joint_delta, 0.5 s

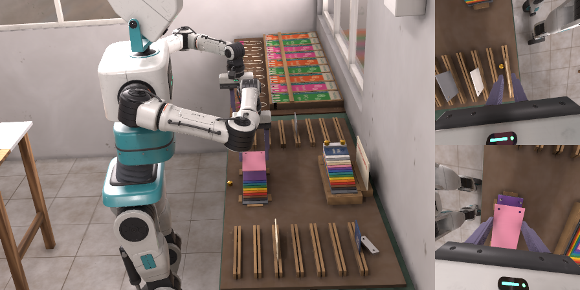R joints 75 17 -83 100 -104 94 -3, 404 -18 98, 0 1 -100, 100 -9 0, 79. L joints 74 68 -77 122 84 -91 -43, 378 292 126, 0 0 -100, -100 10 0, 22. Torso joints 409. Base. Camera 263 -1727 1039, 1 89 -46, 100 -5 -7

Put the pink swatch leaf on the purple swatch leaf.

R498459493460493494502490 L453482474493446544514500 B500500500
